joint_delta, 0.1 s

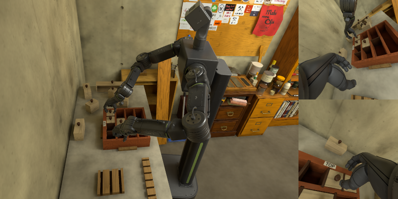R joints 63 6 -95 78 27 -75 93, 540 62 158, -1 3 -100, 99 -13 -1, 35, tips 13 16 105, 20 63 105, 6 63 106, -9 34 55, -18 33 50. L joints 59 85 -84 110 100 -34 -35, 430 341 228, 0 0 -100, -68 73 0, 30, tips 12 -18 104, 20 -60 105, 5 -61 105, -9 -34 56, -18 -33 50. Torso joints 941. Base. Camera 338 1078 1068, -3 -79 -61, -100 -2 9

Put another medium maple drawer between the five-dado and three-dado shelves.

R500491500486502503496499t500500500i500500500m500500500r500500500l500500500 L499496500488514499485499t500500500i500500500m500500500r500500500l500500500 B506507508
